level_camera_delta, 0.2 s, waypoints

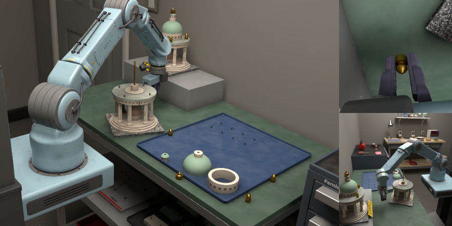R -21 661 1643, -1 100 1, -56 0 -83, 16. Camera 729, 2 42 91, 100 -5 0

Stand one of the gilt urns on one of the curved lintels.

R472407473500500500485
